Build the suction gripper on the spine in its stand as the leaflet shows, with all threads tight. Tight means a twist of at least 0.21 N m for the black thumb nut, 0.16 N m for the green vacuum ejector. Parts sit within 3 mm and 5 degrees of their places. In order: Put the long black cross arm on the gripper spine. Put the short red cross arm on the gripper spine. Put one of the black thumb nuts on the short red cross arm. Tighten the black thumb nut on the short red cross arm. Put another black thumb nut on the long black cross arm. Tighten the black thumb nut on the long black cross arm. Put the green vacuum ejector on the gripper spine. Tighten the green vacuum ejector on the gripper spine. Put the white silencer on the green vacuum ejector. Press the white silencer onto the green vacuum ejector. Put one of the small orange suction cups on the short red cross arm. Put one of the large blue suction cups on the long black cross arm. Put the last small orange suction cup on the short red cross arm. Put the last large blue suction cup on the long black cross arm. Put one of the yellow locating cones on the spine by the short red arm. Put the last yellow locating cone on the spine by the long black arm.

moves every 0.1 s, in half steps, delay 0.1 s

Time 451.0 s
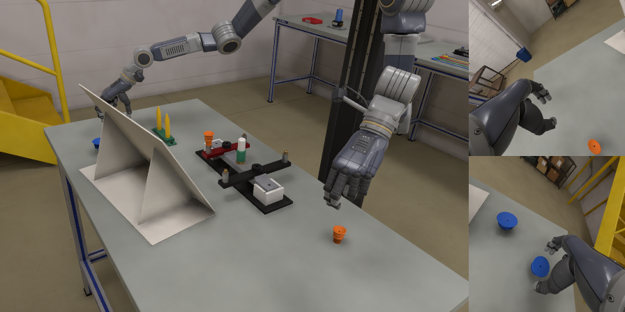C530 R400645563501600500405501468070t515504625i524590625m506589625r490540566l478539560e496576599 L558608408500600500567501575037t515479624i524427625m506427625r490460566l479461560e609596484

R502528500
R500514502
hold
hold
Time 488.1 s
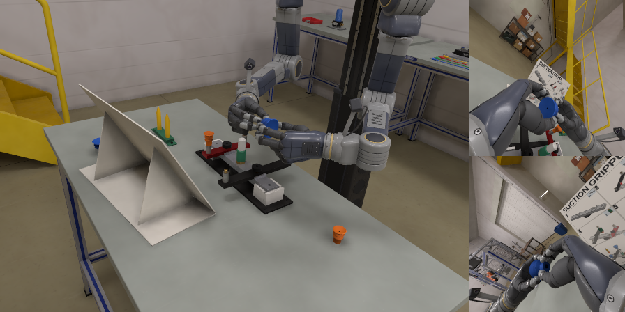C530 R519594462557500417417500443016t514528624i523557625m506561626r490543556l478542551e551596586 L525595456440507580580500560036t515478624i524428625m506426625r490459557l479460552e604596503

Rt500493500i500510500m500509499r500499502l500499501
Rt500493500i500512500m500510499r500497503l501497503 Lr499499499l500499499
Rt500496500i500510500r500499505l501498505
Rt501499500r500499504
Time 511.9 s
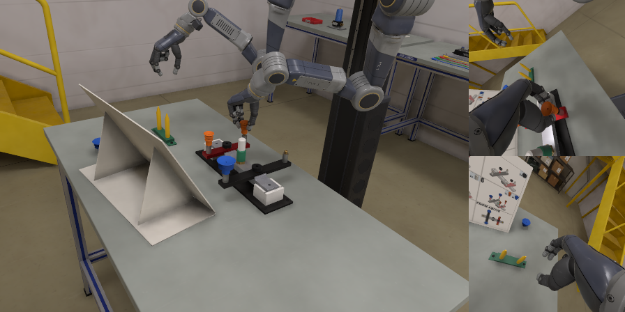C530 R445601574500600500406500466036t515521624i523572625m506573625r490541566l479539559e531595588 L513624522501600499571499429019t516472624i523438625m506439625r489457556l478458551e599592520

L506500496
hold
L504502500
L504504500
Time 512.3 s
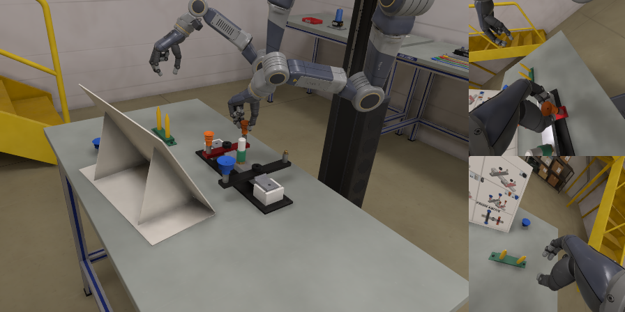C530 R445601574500600500406500466036t515521624i523572625m506573625r490541566l479539559e531595588 L513624521501600499571499429019t516472624i523437625m506439625r489457556l478458551e600592519

L504504500
hold
Lt500483495
hold
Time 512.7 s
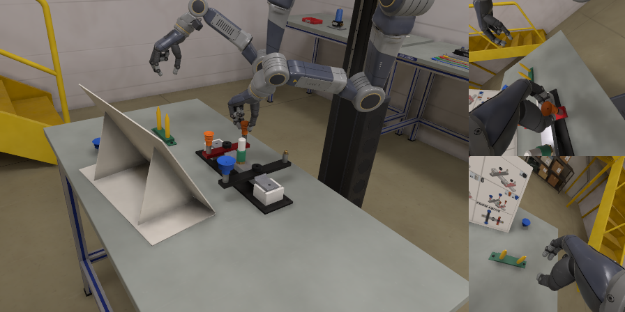C530 R445601574500600500406500466036t515521624i523572625m506573625r490541566l479539559e531595588 L513625522501600499571499429019t516472624i523437625m506439625r489457556l478458551e600592519

hold
L504504498
L504510500
L504512500
L504508500
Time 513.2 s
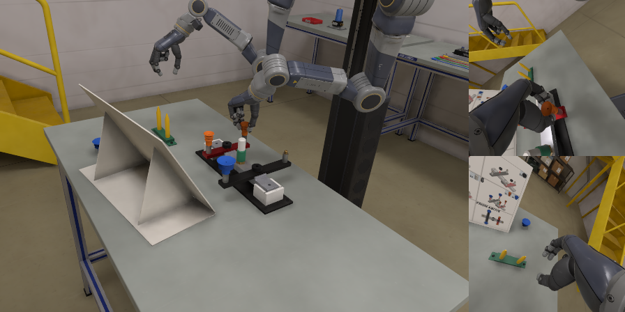C530 R445601574500600500406500466036t515521624i523572625m506573625r490541566l479539559e531595588 L513626522501600499571499429019t516472624i523437625m506439625r489457556l478458551e601592519

L504506500t500482494
Lt501479494i499511497m500511496
L504504498t501477492i498512496m500512495
Lt501476492i498513496
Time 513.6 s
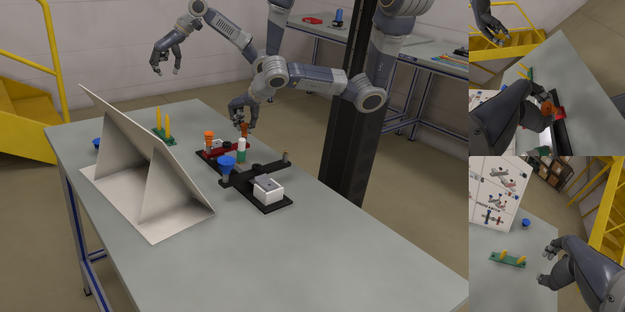C530 R445601574500600500406500466036t515521624i523572625m506573625r490541566l479539559e531595587 L513627522501600499571499429019t515472624i524437625m506439625r489457556l478458551e601593518

hold
Lm499513495
hold
hold
L504506498
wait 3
L502500496t501488497i499507498m500506498
L502498496t500499500i500501500m500501500
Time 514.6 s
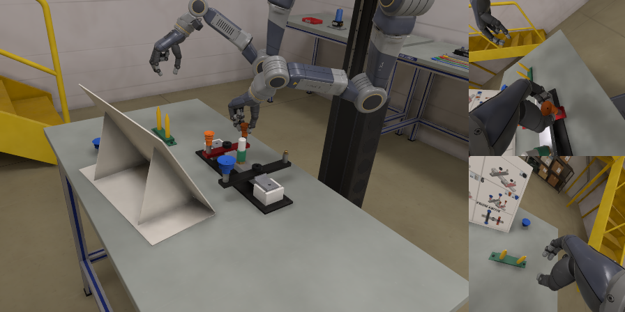C530 R445601574500600500406500466036t515521624i523572625m506573625r490541566l479539559e531595588 L513627522501600499571499429018t515472624i524438625m506439626r489457556l478458551e601593518

L504498498500504500500t500502500i500499500m500499500
L504498498500508500500t500503500i500498500m500498500
L504500498500508500500t500503500i500497500m500497500
L504498500500506500500t500507500i500492499m500489499r500501502l500501501
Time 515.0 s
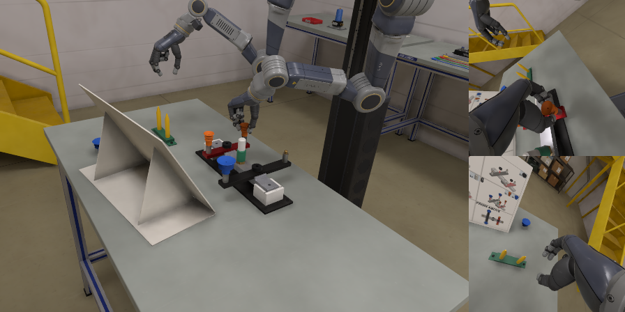C530 R445601574500600500406500466036t515521624i523572625m506573625r490541566l479539559e531595588 L513626522501600499568499427024t515474624i524434626m506437626r489457556l478458551e600592519

L504498500t500510500i500486499m500485498r501503503l501502505
Lt500507500i499490500m500488499r500502506l500501503
Lm500495500r500501504l501502503
Ll501502503
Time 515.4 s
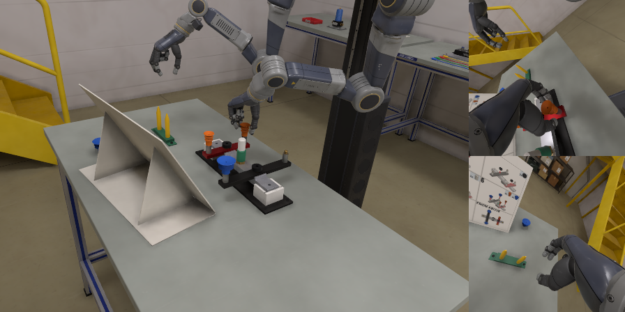C530 R445601574500600500406500466036t515521624i523572625m506573625r490541566l479539559e531595587 L513626521501600499567499425046t515483624i524422625m506423625r490460559l478460554e599592519

R500498498t500495500i500505500m500504500 L502496500r500500502
R488504486t500487500i500513500m500513500 L504478500r500500502
R475510471t500484500i500516500m500516500 L504454498r500500502l500500502
R457516455500496500500 L508430484500494502500r500500502
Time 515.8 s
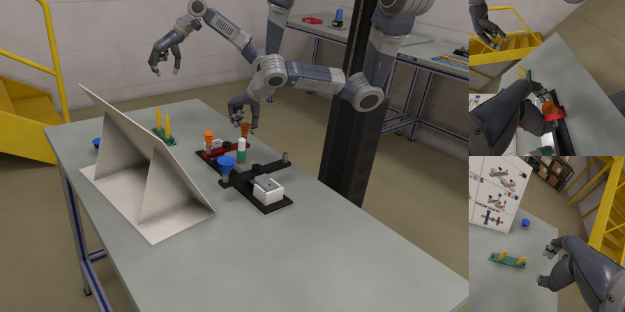C530 R443602572500600500406500466054t515513625i523582625m506582625r490541566l479539559e529595588 L514623522501600499567499425047t515484624i523422625m506422625r490460563l479462557e598592520

R442520442500494500500 L515420464500486500500r500500502
R436522434500492502500 L528430437500478500500r500500502l500499501
R436524432500492502500 L534450415500470500500
R436522430500490502500 L539470405500464500500
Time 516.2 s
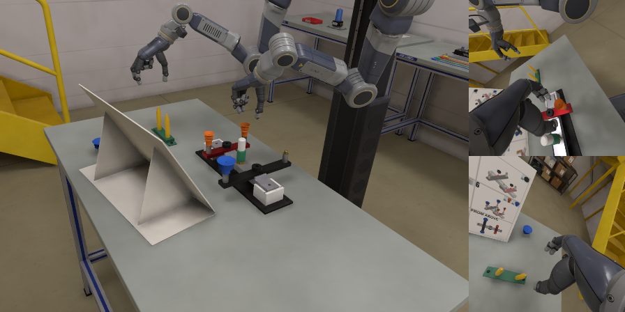C530 R432606561501600500407501462070t515504624i523589625m506590625r490541566l479539559e521593588 L516609514500600499574499432047t515484624i523422625m506422625r490460565l478462559e595591522

R434522428500490502500 L541482403500460500500
R432524428500490502500 L541488403500458498500
R430526430500492502500 L541492401498454498500
R430530434498492502500 L539494399498452500500
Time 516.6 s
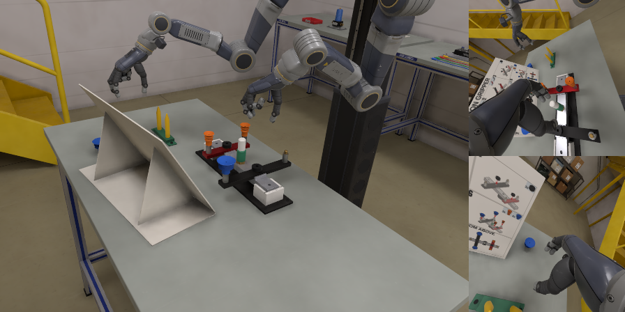C530 R415612544501600501411501455070t515504624i523589625m506590625r490541566l479539559e504585584 L526604491501600500592499461047t515484624i523422625m506422625r490460566l478461560e598592519

R432534436498492502500 L539494399500452500500e488500498
R438540440500494502500 L541496397500450500500e480498497
R447544447500494504500 L543500399498448500500e482502492
R465542465 L541502399498448500500e501510470
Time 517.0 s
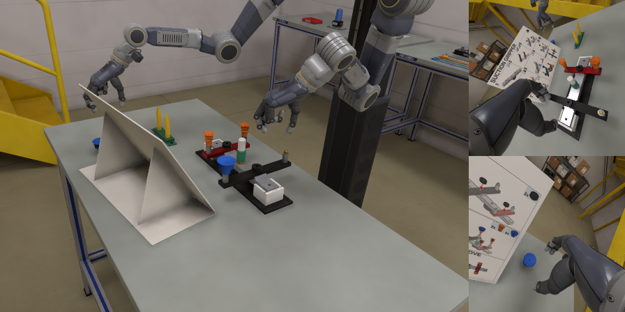C530 R401621530501600501413501450070t515504624i523589625m506590625r490541566l479539559e491575576 L534603468501600500600499497047t515484624i523422625m506422625r490460566l478461560e594592518

R484534486 L541502401500450500500e530518441
R496518496 L543500401500452500500e544520425
L543496403498452500500e546516423
L543496401498454500500
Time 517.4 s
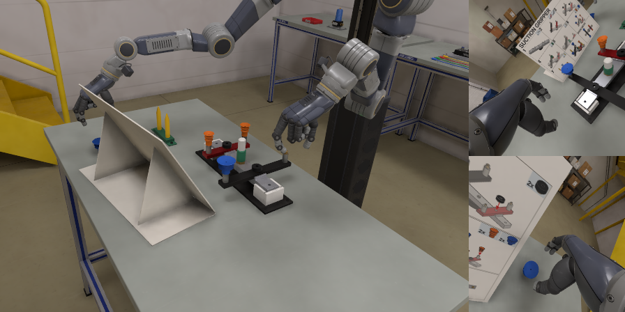C530 R397627527500600500414500449070t515504624i523589625m506590625r490541566l479539559e490572574 L543603447501600500594499535047t515484624i523422625m506422625r490460566l478461560e602596504

L539496403498458502500
L539500403500460502500
L539502405500464500500
L538508407498470500500
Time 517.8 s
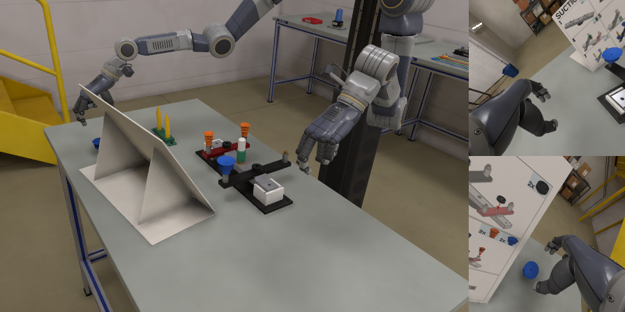C530 R397627527500600500414500449070t515504624i523589625m506590625r490541566l479539559e490572574 L551603425500600501578500562047t515484624i523422625m506422625r490460566l478461560e612596487

L536514415498474502500
L526520439498484502500
L515522466
L506514486m501500500
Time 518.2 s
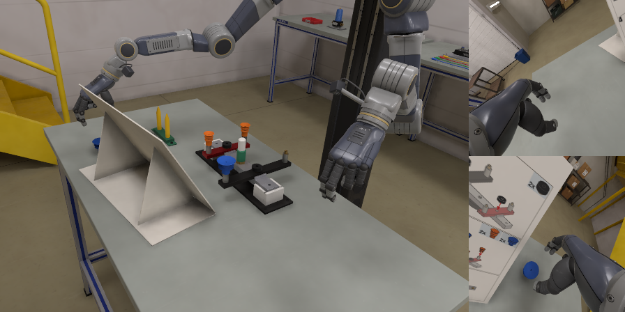C530 R397627526500600500414500449070t515504624i523589625m506590625r490541566l479539559e490573574 L557607409500600500568500574047t515484624i523422625m506422625r490460566l478461560e615594481

L502504498500500500500
hold
hold
hold
hold
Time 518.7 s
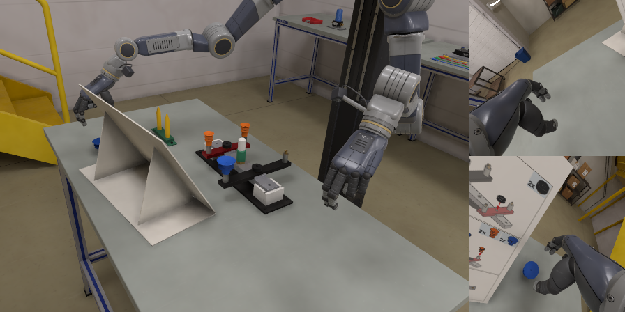C530 R397627527500600500414500449070t515504624i523589625m506590625r490541566l479539559e490573574 L558608408500600500568500574047t515484624i523422625m507422625r490460566l478461560e615594481

hold
L500500504
hold
hold
hold
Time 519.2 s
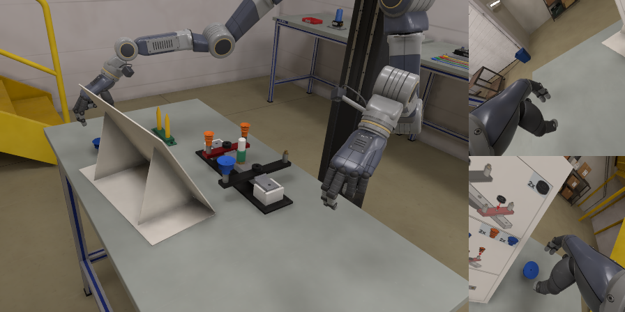C530 R397627527500600500414500449070t515504624i523589625m506590625r490541566l479539559e490572574 L557608408500600500568500574047t515484624i523422625m507422625r490460566l478461560e615594482

R502504500 L502504502
R502516500e496512502 L502516502e502516498
R502528502e496530502 L502530502e504532494
R502534502e496536500 L502534500e504538494
R502526500e498526498 L502526500e502528494
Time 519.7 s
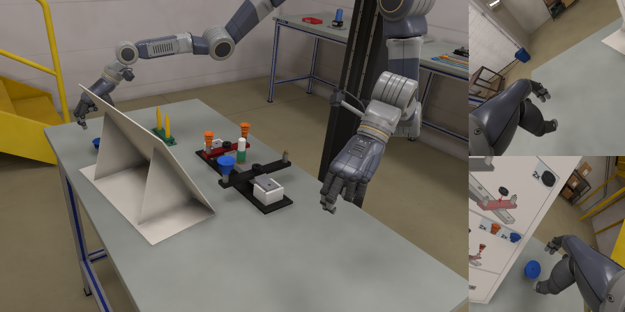C530 R397632527500600500414500449070t515504624i523589625m506590625r490541566l479539559e489578574 L557613409500600500568500574047t515484624i523422625m507422625r490460566l478461560e615600482

Re498512498 Le500514496
hold
hold
hold
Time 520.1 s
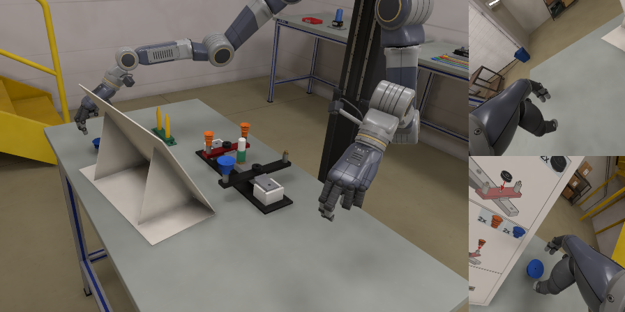C530 R397634526500600500414500449070t515504624i523589625m506590625r490541566l479539559e490580574 L557615408500600500568500574047t515484624i523422625m507422625r490460566l478461560e615602482

hold
R502520504
R502540508
R502550508500500498500
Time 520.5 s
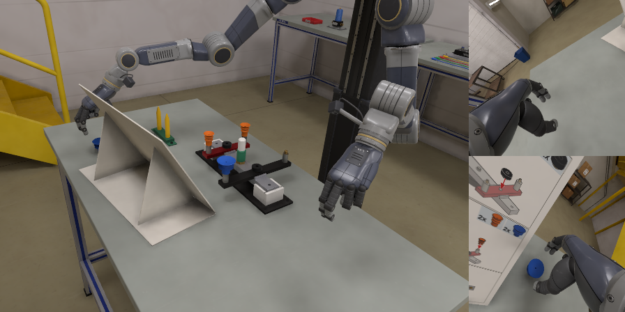C530 R397636527500600500414500449070t515504624i523589625m506590625r490541566l479539559e490580574 L557615408500600500568500574047t515484624i523422625m507422625r490460566l478461560e615602482

R502550506
R502542502
R502530500
R502512498
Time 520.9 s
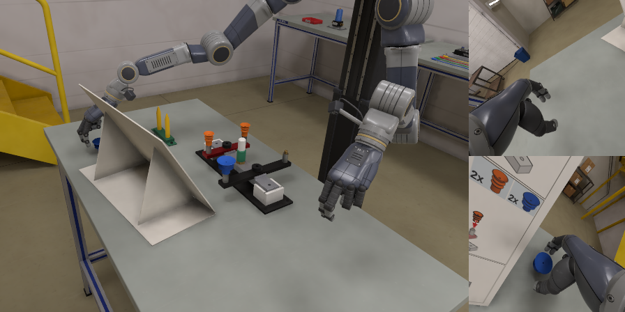C530 R397648528501600500414501449070t515504624i523589625m506590625r490541566l479539559e488577571 L557615408500600500568500574047t515484624i523422625m507422625r490460566l478461560e615602482

R502502500
hold
hold
hold
hold
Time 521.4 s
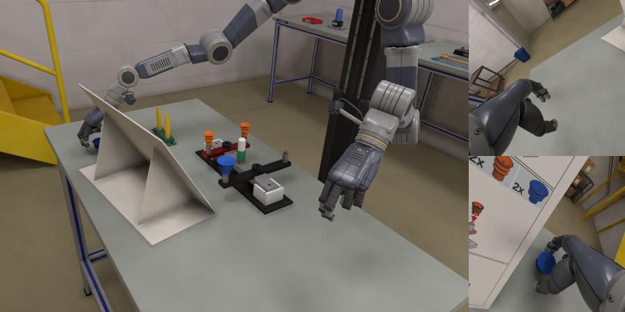C530 R397649527501600500414500449070t515504624i523589625m506590625r490541566l479539559e488577570 L557615408500600500568500574047t515484624i523422625m507422625r490460566l478461560e615602482

hold
R504496504
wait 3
Rt500505500i500495500m500496500
Rt500506500i500494500m500495500
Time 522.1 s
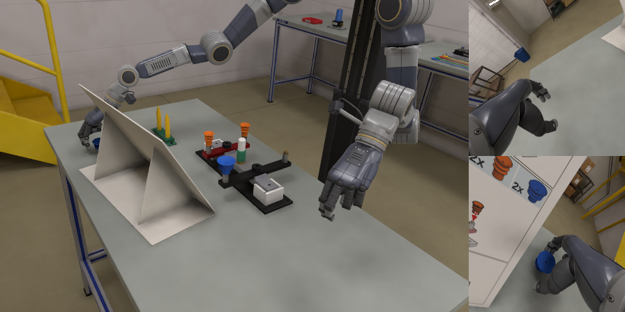C530 R397649528501600500414501449070t515504624i523589625m506590625r490541566l479539559e488577571 L557615408500600500568500574047t515484624i523422625m507422625r490460566l478461560e615602482

Ri500494500m500495500
Rt500505500i500494500m500495500
Rt500504500i500495500m500495500
Rt500504500i500495500m500495500
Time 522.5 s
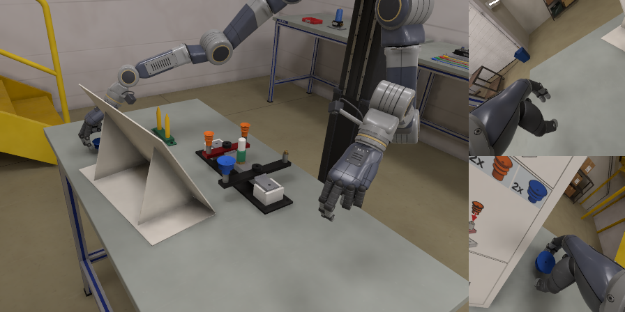C530 R397649528501600500414501449056t515511624i523581625m506583625r490541566l479539559e488577571 L557615408500600500568500574047t515484624i523422625m507422625r490460566l478461560e615602482

Rt500504500i500495500m500495500
Rt500504500i500495500m500495500
Rt500504500i500496500m500495500
Rt500504500i500496500m500495500
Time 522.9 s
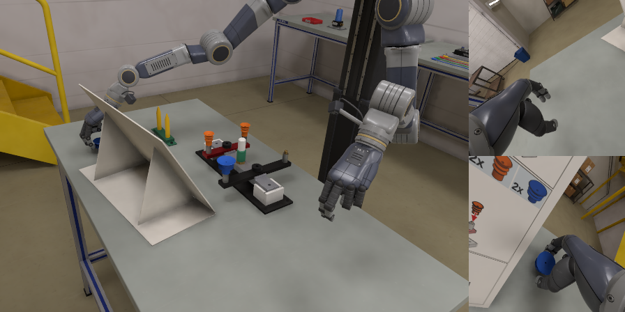C530 R397649528501600500414500449045t515516624i523575625m506576625r490541566l479539559e488577571 L557615408500600500568500574047t515484624i523422625m507422625r490460566l478461560e615602482

Rt500504500i500496500m500495500
Rt500504500i500496500m500495500
Rt500499500i500501500m500495500
Rm500495500
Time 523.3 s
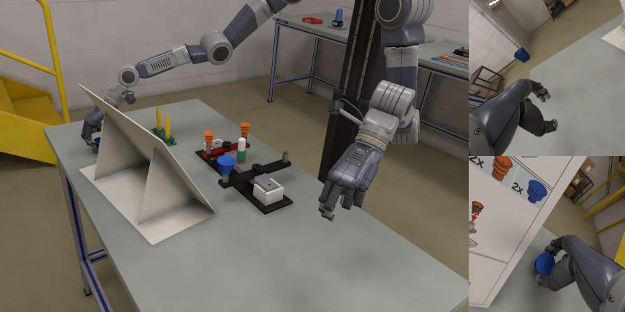C530 R397649528501600500414501449038t515519625i524572625m506571625r490541566l479539559e488577571 L557615408500600500568500574047t515484624i523422625m507422625r490460566l478461560e615602482

Rt501511498i499494499m500496499r500500499
Rt501522495i499489498m500494497r500500497l501500498
Rt500515497i500493499m500497498
R502494500t501517496i499491498m500494497r500500497l501501497
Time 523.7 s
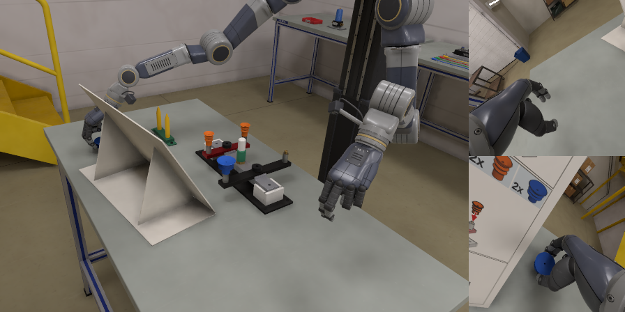C530 R397649528501600500414501449034t515521624i524571625m506568625r490541564l479539558e488577571 L557615408500600500568500574047t515484624i523422625m507422625r490460566l478461560e615602482

R502476500t502519496i499489498m500491497r500500497
R502450502500498500500l501500498
R506422506498492500500t502520495i499488497r500500497l500500498
R514402508500486500500l500500498
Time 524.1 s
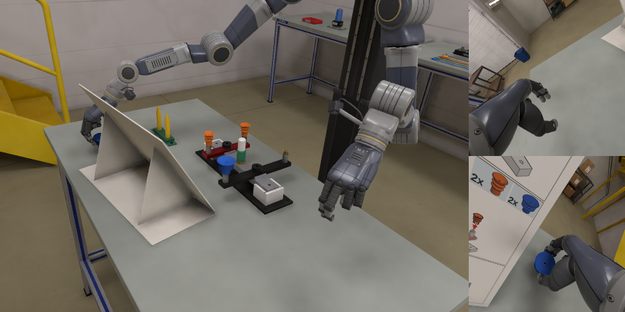C530 R397644528500600500414500449033t515522624i524571625m506568625r490541561l479539555e489579572 L557615408500600500568500574047t515484624i523422625m507422625r490460566l478461560e615602482

R524396515500482500500t503523494i498487497m499489496r500501497l500500498
R535402523500480498500t503526493i498486497m499488496l500501498
R553416533500478498500t504529491i498484496m500487495r500501498
R571432542500474498500l500501499e527526543
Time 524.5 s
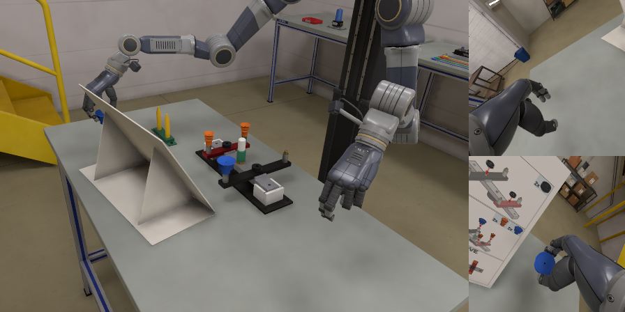C530 R402620532500600500422500437032t515522624i524571625m506567625r490541558l479540552e493583580 L557615408500600500568500574047t515484624i523422625m507422625r490460566l478461560e615602482

R585456548500472498500r499501499l500501499
R595474551500472498500r499501499
R603486537500470498500
R606490517500468498500
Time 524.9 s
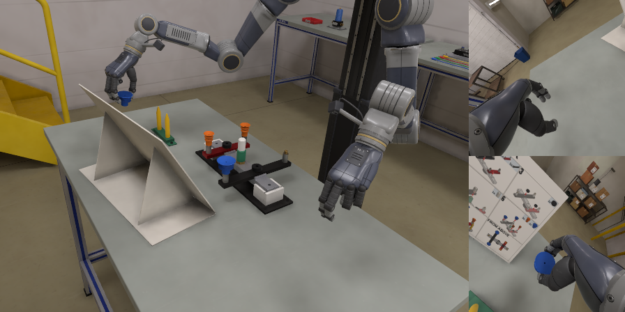C530 R421612542500600500436500423032t515522624i524571625m507568625r490542556l478541551e504592588 L557615409500600500568500574047t515484624i523422625m507422625r490460566l478461560e615602481

R608492497500466498500
R608494483500466498500
R607496473500466498500
R605498465500466498500
